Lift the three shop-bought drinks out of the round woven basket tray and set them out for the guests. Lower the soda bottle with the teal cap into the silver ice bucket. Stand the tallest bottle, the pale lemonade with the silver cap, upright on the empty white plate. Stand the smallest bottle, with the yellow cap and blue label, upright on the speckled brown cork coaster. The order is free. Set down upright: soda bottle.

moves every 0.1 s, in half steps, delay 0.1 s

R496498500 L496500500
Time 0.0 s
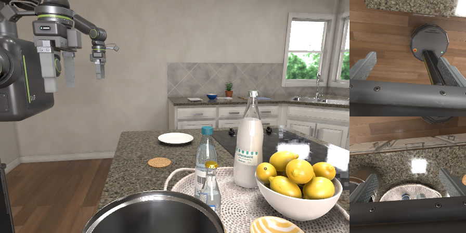C512 R438512371500600500486500599110e377437335 L404512542500600500514500401110e341426563

hold
R500500498500502498500
R504500496500506496500
R506500495498510496500
R509500493497514494500 L498498500
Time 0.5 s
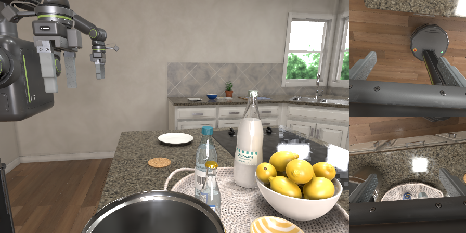C512 R439512371502600500489501599110e377437334 L404512542500600500514500401110e341426563

R513500493497518492500
R517500490497522490500
R521500488497524490500
R525498485497528488500
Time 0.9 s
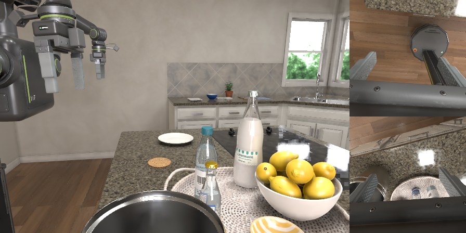C512 R443512369507600497504503600110e378437335 L404512542500600500514500401110e341425562

R527498485497532486500
R531498485496534482500
R532498482498536482500
R534496480500538480500
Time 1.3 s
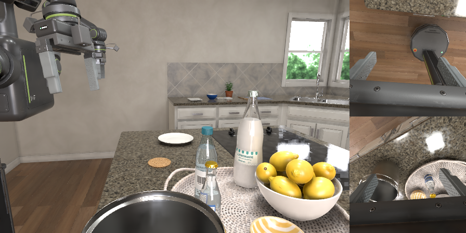C512 R450512365517598491529504596110e379435336 L404512542500600500514500401110e341425562

R538494480500540478500
R540494480501542476500
R542492481505542473500
R542490481507544471500
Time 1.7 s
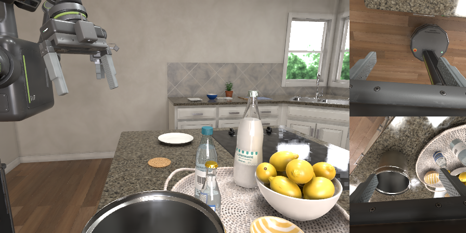C512 R459511361529594485557496582110e381434338 L404512542500600500514500401110e341425562

R542488481509544471500
R544486483511544469500
R545486485515542468500
R545484485517542468500
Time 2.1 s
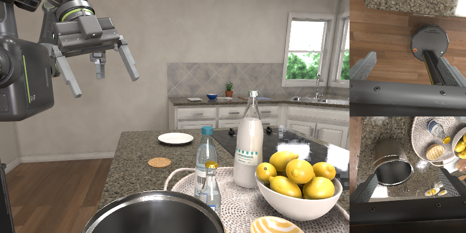C512 R469509357544588479578475558110e383433339 L404512542500600500514500401110e341426562

R545482487521540468500
R543482491522538465500
R542484494525536467500
R542484496529536469500
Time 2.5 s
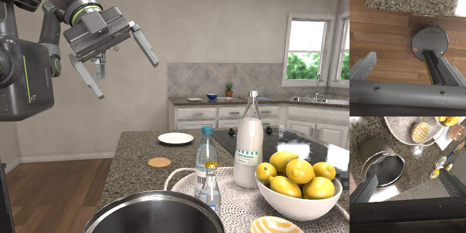C512 R480506354558578477581448528110e385433341 L404512542500600500514500401110e341426562

R540482498531534469500
R536484502533530468500
R535486506535526472500
R533486507537524474500
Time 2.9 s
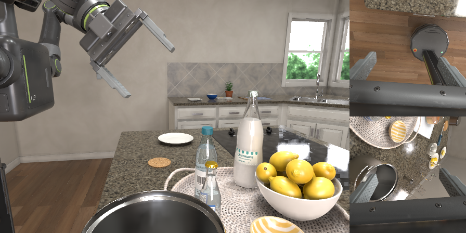C512 R489503354570569479569428494110e388432343 L404512542500600500514500401110e341426562

R531488509538522476500
R528492513538520480500
R524492516538518482500
R520494516540516484500
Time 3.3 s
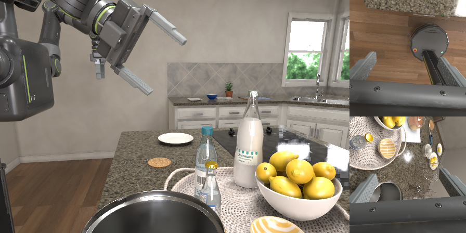C512 R496501356578561486553424462110e392432345 L404512542500600500514500401110e341426562

R518498516541516488500
R516502516539514492500
R512502519540512494500
R510504519538512496500
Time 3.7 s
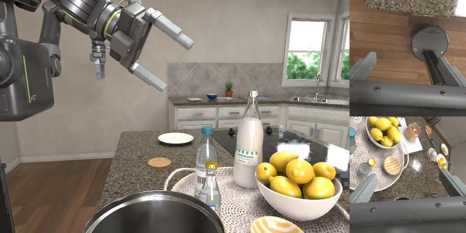C512 R501501360582558495541436435110e395432347 L404512542500600500514500401110e341426562

R506506517536510498500
R504508518534510500500
R502508516532510503500
R499510514531510505500
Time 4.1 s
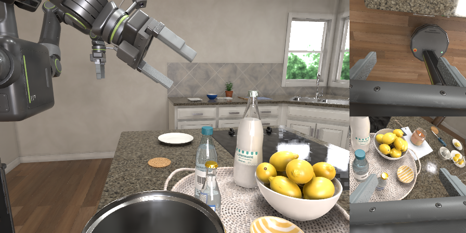C512 R503503364582557504535456417110e397432348 L404512542500600500514500401110e341426562

R499510512529508507500
R497510512527508507500
R495510513525508507500
R495510511521508508500
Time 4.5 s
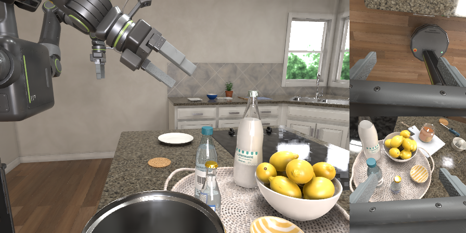C512 R503506367579560511530477408110e400432350 L404512542500600500514500401110e341426562

R495510509519508506500
R493510507517506506500
R492508505515506506500
R494506503513506505500
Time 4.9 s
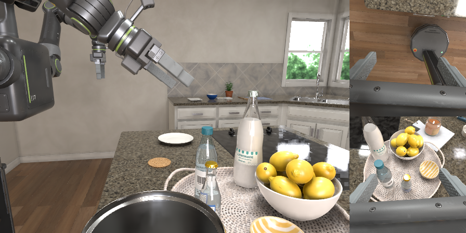C512 R503509369577562515526491404110e401432351 L404512542500600500514500401110e341426562

R494504503511504505500
R494502503506502503500
R494502503504502504500
hold
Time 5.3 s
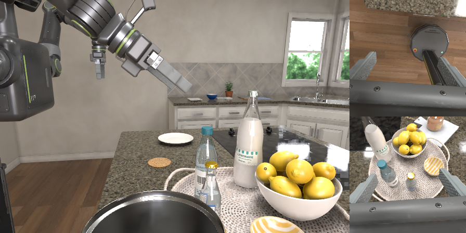C512 R503511370575564517523499403110e402433351 L404512542500600500514500401110e341426563

hold
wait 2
R497494494500502498500
R499490490500504498500
R500484482499510494500
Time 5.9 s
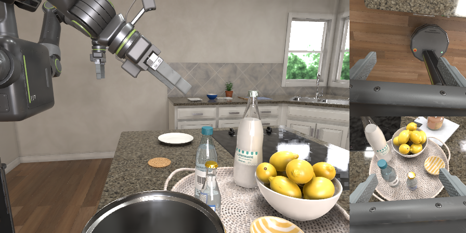C512 R503511370575564517523500403110e402433351 L404512542500600500514500401110e341426563

R499478472499514492500
R498476464499518492500
R498476458499520494500
R493478456500518496500
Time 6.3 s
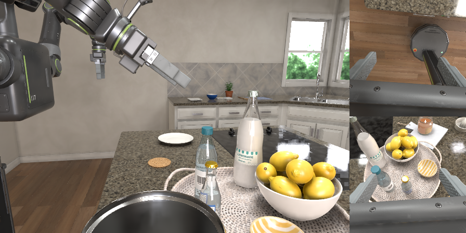C512 R503507364579560509513498401110e399433347 L404512542500600500514500401110e341426563

R490482459498518496500
R488486459498518498500
R485490457500518500500
R484494460500516502500
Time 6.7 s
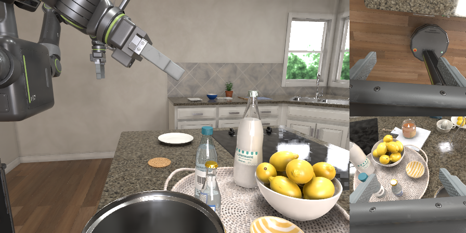C512 R502504355581558497499497400110e395436342 L404512542500600500514500401110e341426563

R482498462500516502500
R480500466500514504500
R478502468500512504500
R477506470500512504500
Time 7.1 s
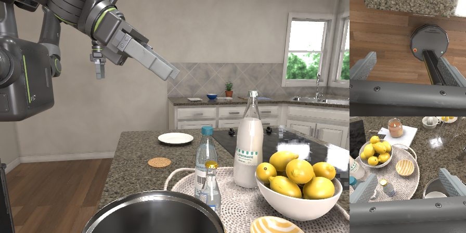C512 R499504347579560488487498401110e390440335 L404512542500600500514500401110e341426563

R477508472501512506500
R477508474501510506500
R477510476501508506500
R476514478501508508500
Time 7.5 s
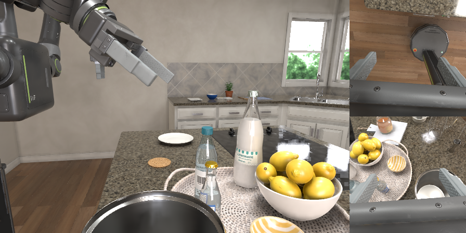C512 R494506340576563482479498402110e387447328 L404512542500600500514500401110e341426562

R476516478501508508500
R478518482503508506500
R480518484503506506500
R480520486503506506500
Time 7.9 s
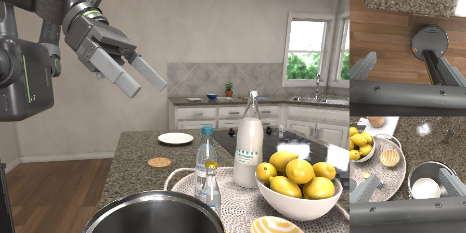C512 R490510336571567479474498404110e384456322 L404512542500600500514500401110e341426562

R481522488503506506500
R483522490503504506500
R485520494503504506500e500548480
R485522494502504504500e503542488
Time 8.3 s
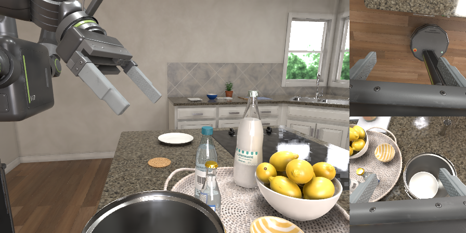C512 R487515333567571478470499405110e383467317 L404512542500600500514500401110e341426562

R487524495502504504500e505538487
R490524497502504502500e504556485
R492524501502506502500
R496524500502506500500
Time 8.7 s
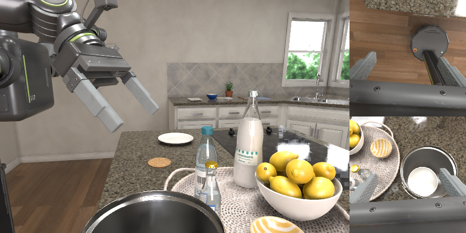C512 R486520332564573478467500405110e384477313 L404512542500600500514500401110e341425562

R500524500502506500500
R502522502502506500500
R505522506500506498500
R503516506500506498500
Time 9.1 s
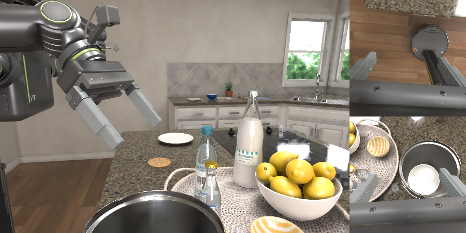C512 R486526332563574476463502407110e387494312 L404512542500600500514500401110e341425562

R501508506
hold
hold
R496498500
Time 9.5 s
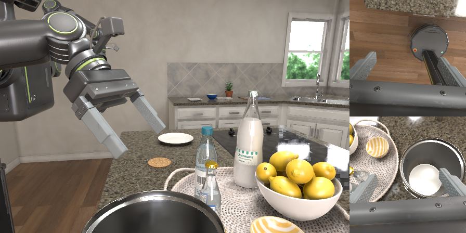C512 R488529333563574475461502408110e390502312 L404512542500600500514500401110e341425562

hold
hold
hold
R494496503
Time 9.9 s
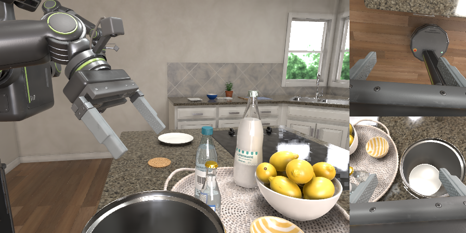C512 R488529333563574475461502408110e390502312 L404512542500600500514500401110e341425562

R492496503
hold
hold
hold
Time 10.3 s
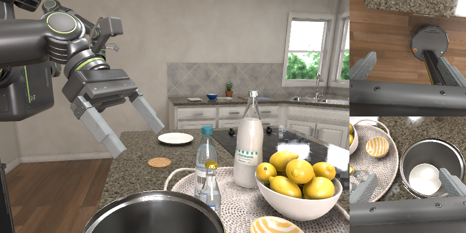C512 R487529333563574475461502408110e389501312 L404512542500600500514500401110e341425562

R496498504
R499498508500498498500
R501496514498496498500
R502496520498494498495
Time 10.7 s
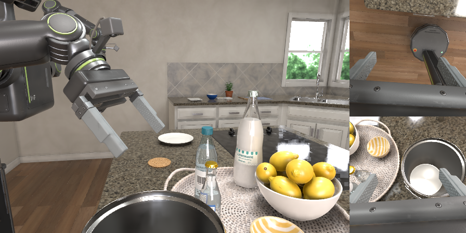C512 R487529334564573475462502408110e390502312 L404512542500600500514500401110e341425562

R503498528500492498500
R506500536500490498491
R511500543498486496500
R513500549497486494486
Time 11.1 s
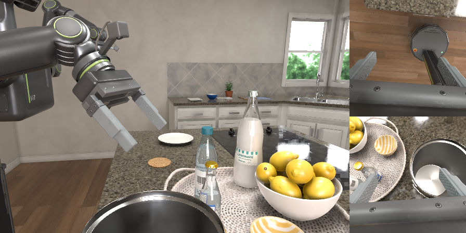C512 R489529341566572479468502405103e393508314 L404512542500600500514500401110e341425562

R514502555498484496500
R516502559500482496496
R519502560499484494500
R516502559497484494495
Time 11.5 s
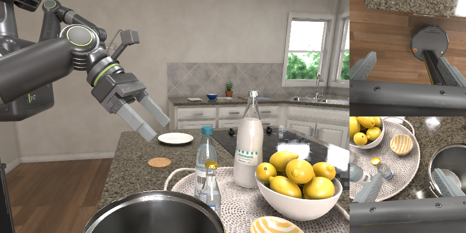C512 R493530352571570487480501402092e401521319 L404512542500600500514500401110e341425562

R516504559497484494500
R518506558499484494495
R520508556500484496500
R522506554500484496496
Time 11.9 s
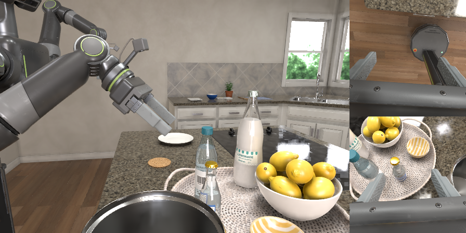C512 R498531365574567495492500400082e409534329 L404512542500600500514500401110e341426562

R522506552499484494500
R524508552499486494496
R524510552500486496500
R526508552502486496496
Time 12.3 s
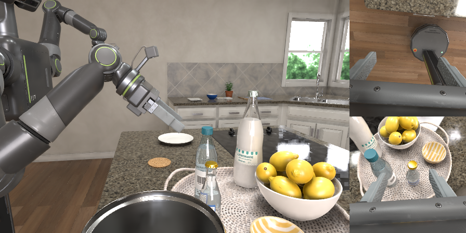C512 R504533377577564503504500400074e416543340 L404512542500600500514500401110e341426563

R527510547501486494500
R529514545499488494497
R531516545500490496500
R533518545502490496497
